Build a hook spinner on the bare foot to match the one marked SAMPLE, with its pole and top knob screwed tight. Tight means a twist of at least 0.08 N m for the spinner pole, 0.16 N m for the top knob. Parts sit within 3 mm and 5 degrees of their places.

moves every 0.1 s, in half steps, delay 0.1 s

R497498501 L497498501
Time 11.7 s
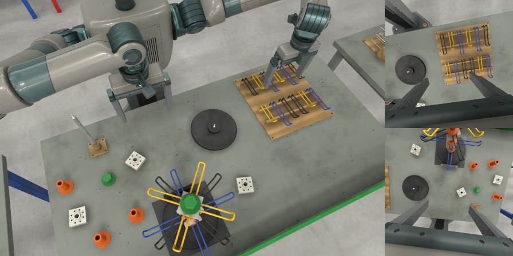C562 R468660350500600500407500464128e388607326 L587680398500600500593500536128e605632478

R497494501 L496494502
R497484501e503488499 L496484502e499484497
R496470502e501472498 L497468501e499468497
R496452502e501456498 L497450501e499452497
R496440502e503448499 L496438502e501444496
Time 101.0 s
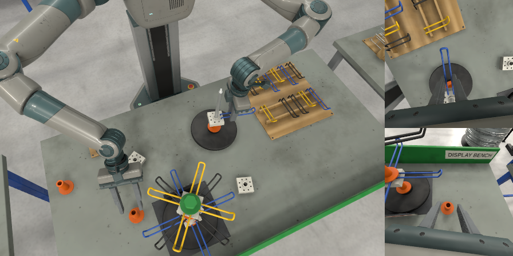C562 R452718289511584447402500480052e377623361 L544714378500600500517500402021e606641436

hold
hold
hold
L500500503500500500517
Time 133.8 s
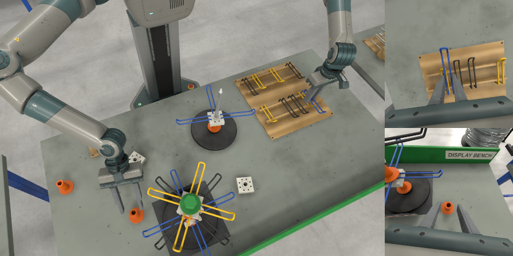C562 R452718289511584447402500481052e377623361 L627721401500600499406500465021e632636485

L384472404497508500500
L384472404497508500500
L384474404497508500500
L384474404497508500500
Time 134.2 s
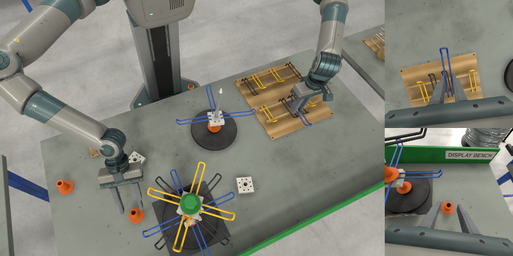C562 R452718289511584447402500480052e377623361 L607716384500600498405500469021e627635467

L384474404497508500500
L384474404496508499500
L383474409497508498500
L381474419497506498500e427488396
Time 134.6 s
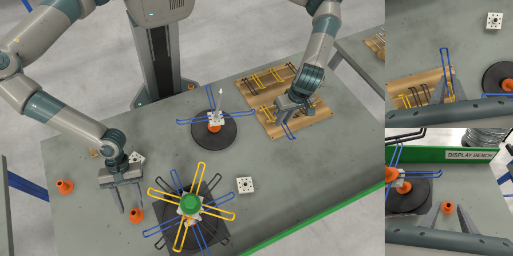C562 R452718289511584447402500481052e377623361 L587712367500600497404500474021e617635448

L377472431497508500500
L374474449497508500500
L370476466497508500500
L366478485497508500500
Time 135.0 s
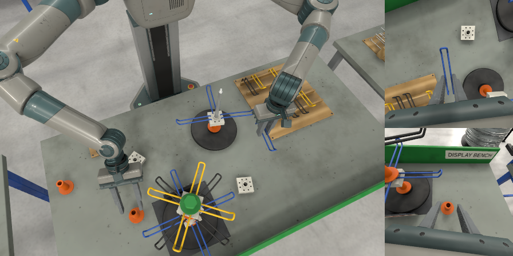C562 R452718289511584447402500481052e377623361 L565708356501600496402500478021e605633434

L362476500497508500500
L361478516497508500500
L364480525
L385492526499506502500
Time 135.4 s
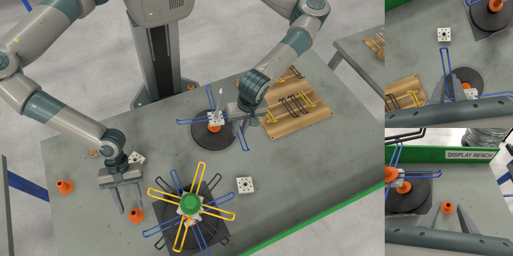C562 R452718289511584447402500480052e377623361 L541705357501600495402500482021e596631425

L413502521
L450510515
L477512508
L494510505
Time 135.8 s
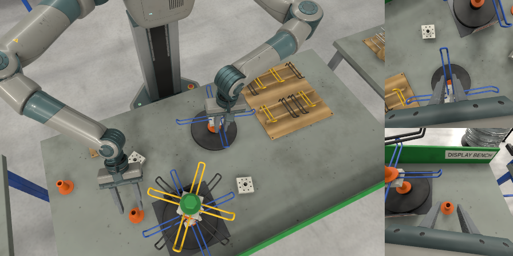C562 R452718289511584447402500480052e377623361 L529706359500600495401500484021e591633422

L500504503
hold
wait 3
L502498504
L504498505
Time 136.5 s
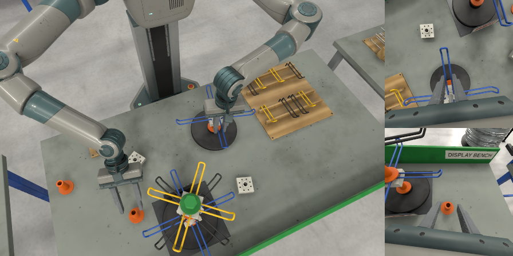C562 R452718289511584447402500480052e377623361 L529707359500600495401499484021e591633422

hold
hold
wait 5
L500500503
L503502502
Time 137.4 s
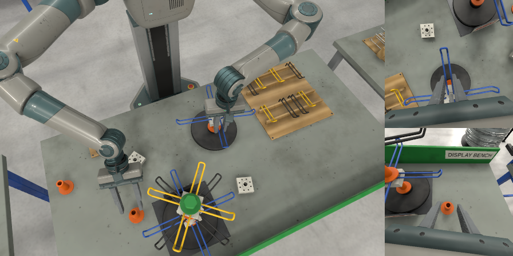C562 R452718289511584447402500480052e377623361 L530707360500600495401499484021e592633422

L503504502498500499500
L503506502
L502508504
L500510503
